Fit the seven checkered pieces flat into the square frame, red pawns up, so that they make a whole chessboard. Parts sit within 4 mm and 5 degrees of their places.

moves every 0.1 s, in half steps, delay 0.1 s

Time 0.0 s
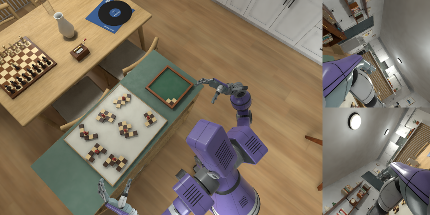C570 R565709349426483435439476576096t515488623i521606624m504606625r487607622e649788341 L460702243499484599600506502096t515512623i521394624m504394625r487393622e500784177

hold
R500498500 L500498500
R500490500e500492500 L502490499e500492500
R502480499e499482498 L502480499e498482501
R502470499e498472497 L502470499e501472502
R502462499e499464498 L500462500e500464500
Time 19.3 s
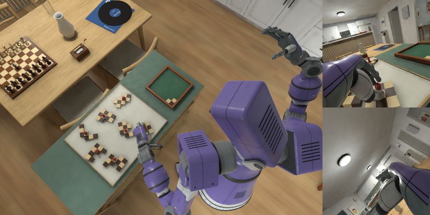C570 R617644374403484483487476596096t515488623i521606624m504606625r487607622e680721318 L483768316512588546554533423017t515469625i524436625m506436625r490460566e526732210

Lt500494500i500505500m500505500
Lt500499500i500501500m500505500
Lm500503500
Lt500493498i499504499m500502499r500500499
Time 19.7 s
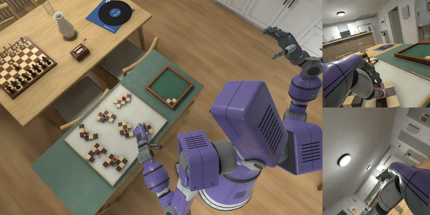C570 R617644374403484483487476596096t515488623i521606624m504606625r487607622e680721318 L483768316512588546554533423011t515467625i524439626m506442626r490460566e526732210

Lt501488496i499506498m500503498r500500497
Lt501490497i499505499m500502498
Lr500500497
Lt501492498r500500497
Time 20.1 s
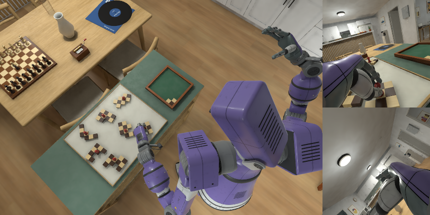C570 R617644374403484483487476596096t515488623i521606624m504606625r487607622e680721318 L483768316512588546554533423009t515464625i524440626m506441625r490460563e526732210

Lm500504499r500501499
Li499505498r500501499
Lr500501499
Lm500503498
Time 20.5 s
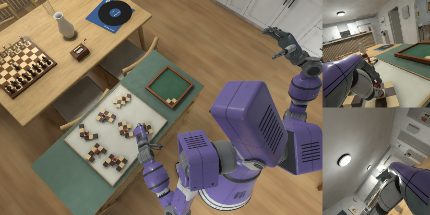C570 R617644374403484483487476596096t515488623i521606624m504606625r487607622e680721318 L483768316512588546554533423009t515465625i524440626m506442626r490461561e526732210

Lr500501499
Li499504499r500501499
hold
hold
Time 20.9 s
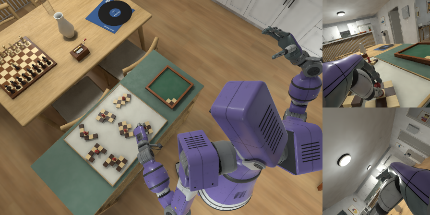C570 R617644374403484483487476596096t515488623i521606624m504606625r487607622e680721318 L483768316512588546554533423009t515464625i524440626m507441625r490462560e526732210

hold
hold
L500496500
L500488500
L499474498
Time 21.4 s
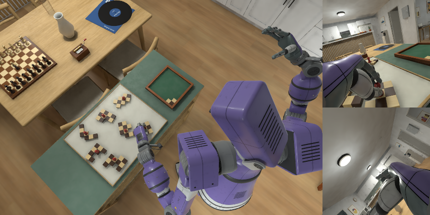C570 R617644374403484483487476596096t515488623i521606624m504606625r487607622e680721318 L483767316512588546554533423009t515464625i524440626m507441625r490462560e526732210

L501460497
L500450500
L500448500
L500456500
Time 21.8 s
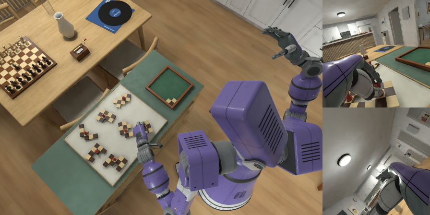C570 R617644374403484483487476596096t515488623i521606624m504606625r487607622e680721318 L483758316512588546554533423009t515464625i524440626m507441625r490462560e525731209

L500470500
L501484502
hold
hold
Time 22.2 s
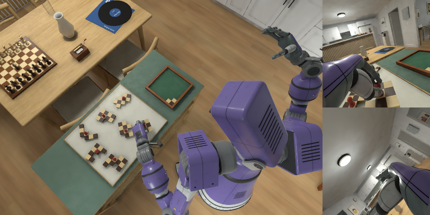C570 R617644374403484483487476596096t515488623i521606624m504606625r487607622e680721318 L483754316512588546554533423009t515464625i524440626m507441625r490462560e524731209

hold
L501498504
L504496509500498500500
L512492528500496500500
L519488545500492500500e502534545
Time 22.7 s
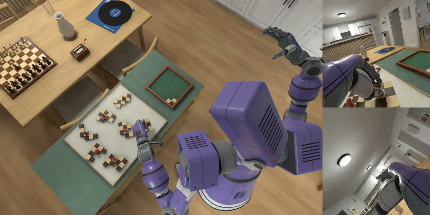C570 R617644374403484483487476596096t515488623i521606624m504606625r487607622e680721318 L484753318511588546555533423009t515464625i524440626m507441625r490462560e524733212

L528490566500490500500e499542559
L535496576500488500500e496544568
L541498581499488498500e497544574
L546500585499488498500e490538577
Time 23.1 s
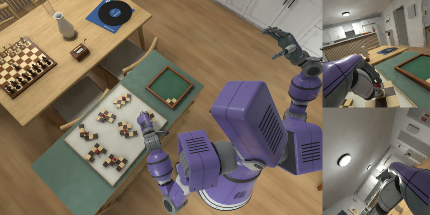C570 R617644374403484483487476596096t515488623i521606624m504606625r487607622e680721318 L491752333508588546561533428009t515464625i524440626m507441625r490462560e524742225

L548498584500488500500e496534580
L552500583500486500500e496530583
L556496583500486500500e496526587
L559498583500488500500e500520589
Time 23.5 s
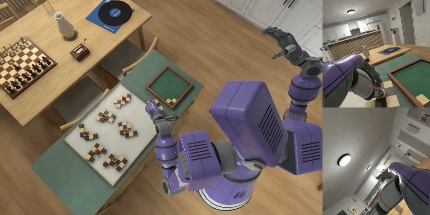C570 R617644374403484483487476596096t515488623i521606624m504606625r487607622e680721318 L501752350504588547568532434009t515464625i524440626m507441625r490462560e523748243

L562500581500488500500e499514590
L568498582502488499500e490508596
L570500578500488500500e486502597
L573500579500488500500e490494599
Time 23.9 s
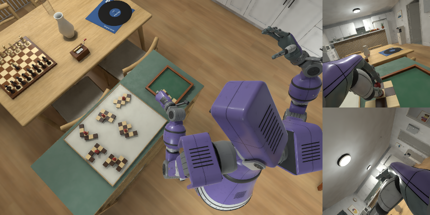C570 R617644374403484483487476596096t515488623i521606624m504606625r487607622e680721318 L515752367500588547574532440009t515464625i524440626m507441625r490462560e522750262

L579500577502488499500e495488603
L582504575501488497500e502482603
L587516571499488498500e509478603
L584520566500488500500e515472596
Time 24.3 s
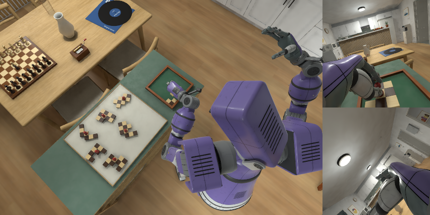C570 R617644374403484483487476596096t515488623i521606624m504606625r487607622e680721318 L531753382496588547579532448009t515464625i524440626m507441625r490462560e522747283

L577532556500490500500e525476580
L565536545501492497500e537484555
L544534528501494497500
L525526515
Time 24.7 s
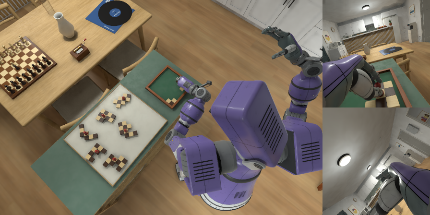C570 R617644374403484483487476596096t515488623i521606624m504606625r487607622e680721318 L544760392493588547582532453009t515464625i524440626m507441625r490462560e529743295

L508518504
L501510502
hold
hold
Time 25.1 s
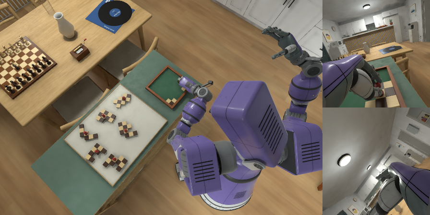C570 R617644374403484483487476596096t515488623i521606624m504606625r487607622e680721318 L546762393493588547583532453009t515464625i524440626m507441625r490462560e530743295

hold
L499506498
L501512497
L501512497
L500508500
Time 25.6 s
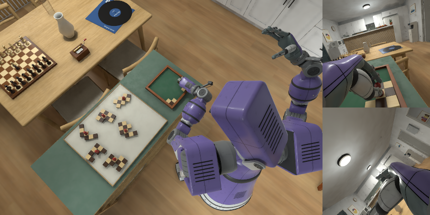C570 R617644374403484483487476596096t515488623i521606624m504606625r487607622e680721318 L546764392493588547583532453009t515464625i524440626m507441625r490462560e530744295

L500508500
L500510500
L503510501
L503510501
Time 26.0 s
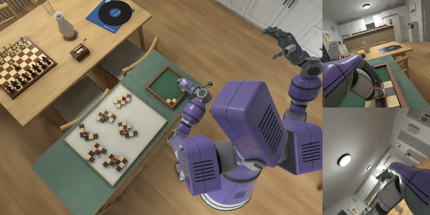C570 R617644374403484483487476596096t515488623i521606624m504606625r487607622e680721318 L546766393493588547583532453009t515464625i524440626m507441625r490462560e530744294

L503508501
L503506501
L501504502
L501504502
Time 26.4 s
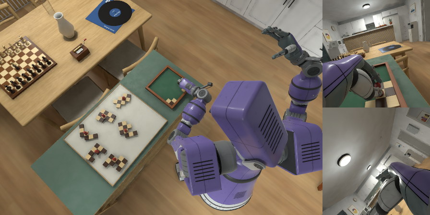C570 R617644374403484483487476596096t515488623i521606624m504606625r487607622e680721318 L546767393493588547583532453009t515464625i524440626m507441625r490462560e531744294

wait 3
L500500500t500496499i500502499m500502499
L500498500t500501500i500501500m500501500
Li500499500m500499500
L500496500t500501500i500498500m500498500
L500490500t500502500i500497500m500497500
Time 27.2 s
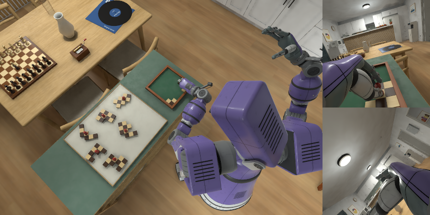C570 R617644374403484483487476596096t515488623i521606624m504606625r487607622e680721318 L546767393493588547583532453012t515466625i524439626m507440625r490462560e531744294

L500480500t500503500i500497500m500497500
L497464499t500508500i499493500m500492500r500499502
L489450498t500508499r500499504e485494510
L467446491501502502500r500499504e460492505
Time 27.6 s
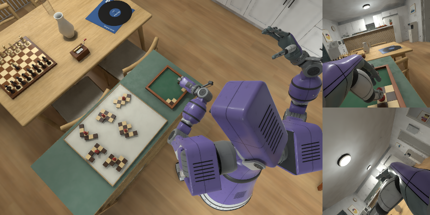C570 R617644374403484483487476596096t515488623i521606624m504606625r487607622e680721318 L545761393493588547583532453026t515473625i524432626m507433625r490461562e530743295

L441450485501504502500r500499504e437492492
L415470475501508502500e420496472
L396488472501508502500t501500500e411496454
L386500468501508502500e407492442
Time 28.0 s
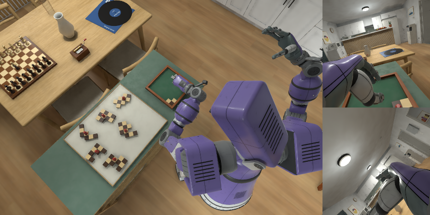C570 R617644374403484483487476596096t515488623i521606624m504606625r487607622e680721318 L530754388494587548580533450030t515476624i524431626m507431625r490460566e515742290

L385498470501508502500e409484438
L386500468501510502500e410476435
L385500470501510502500e411468433
L384498468503508501500e415460432
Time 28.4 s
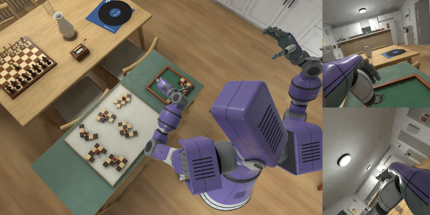C570 R617644374403484483487476596096t515488623i521606624m504606625r487607622e680721318 L506754382496587549576534445030t515476624i524431626m507431625r490460566e496738277

L385498470502508499500e421452433
L386498471502508499500e426446437
L385498470501508502500e432440440
L388502470501508502500e439436442
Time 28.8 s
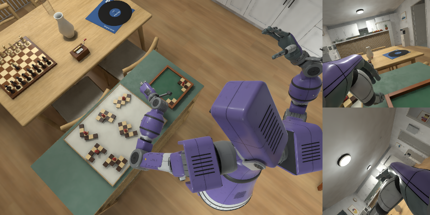C570 R617644374403484483487476596096t515488623i521606624m504606625r487607622e680721318 L483753376499586550573535441030t515476624i524431626m507431625r490460566e481727264

L384500468501510502500
L384506468503510501500
L386512468503508501500
L400526471501506502500
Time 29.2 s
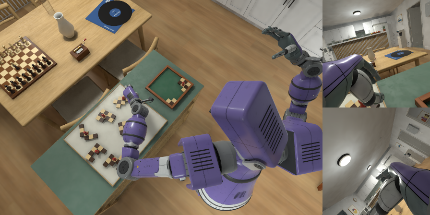C570 R617644374403484483487476596096t515488623i521606624m504606625r487607622e680721318 L460754370502586552568536437030t515476624i524431626m507431625r490460566e471714254

L418536476501506502500
L448532484
L473520492
L491510497
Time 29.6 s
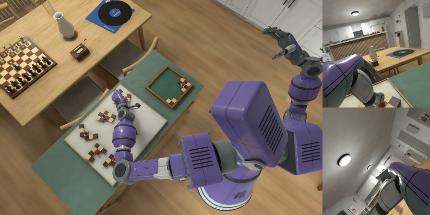C570 R617644374403484483487476596096t515488623i521606624m504606625r487607622e680721318 L447760366503585552566537435030t515476624i524431626m507431625r490460566e469711252

hold
hold
hold
L501508502
L501518502
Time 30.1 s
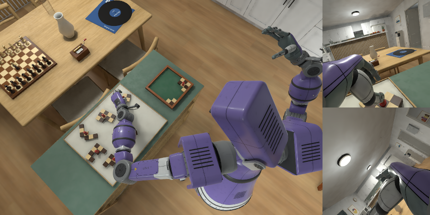C570 R617644374403484483487476596096t515488623i521606624m504606625r487607622e680721318 L447761366503585552567537435030t515476624i524431626m507431625r490460566e470712253

L498528501
L498530501
L498526501
L501520502
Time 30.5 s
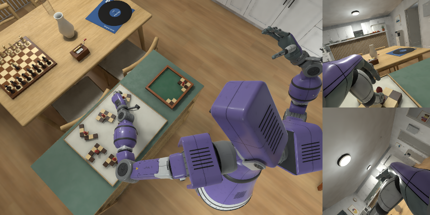C570 R617644374403484483487476596096t515488623i521606624m504606625r487607622e680721318 L447767366503585552567537435030t515476624i524431626m507431625r490460566e472716254

L500512500
L500506500
hold
hold
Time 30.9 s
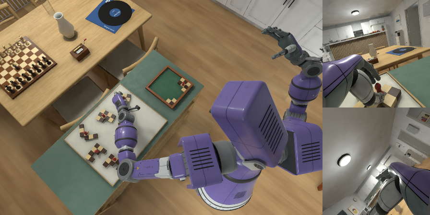C570 R617644374403484483487476596096t515488623i521606624m504606625r487607622e680721318 L447768366503585552567537435030t515476624i524431626m507431625r490460566e473717254

L500500500
hold
Lt500498500i500505499m500502500
Lt500496500i500507499m500505500
hold
Lt500496500i500504500m500505500
Lt500497500i500504500m500505500
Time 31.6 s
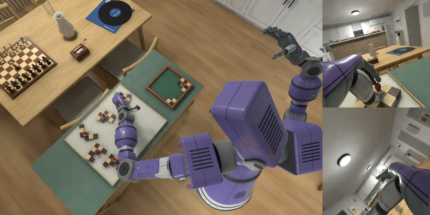C570 R617644374403484483487476596096t515488623i521606624m504606625r487607622e680721318 L447768366503585552567537435020t515472624i524437625m507436625r490460566e473717254

Lt500497500m500505500
Lt499497500i500504500m500505500
Lt499496500i500504500m500505500
Lt500496500i500499500m500505500
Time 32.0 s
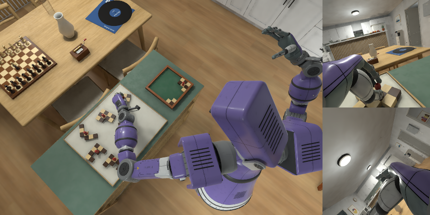C570 R617644374403484483487476596096t515488623i521606624m504606625r487607622e680721318 L447768366503585552567537435012t515469624i524441625m507442625r490460566e473717254

Lt500499500i500501500m500501500
Lt500496499i499503499m499502499
Lt501492498i499505499m499503498r500500497
Lt501494498i499504499
Lt501493498i500504499m500504498r500500497
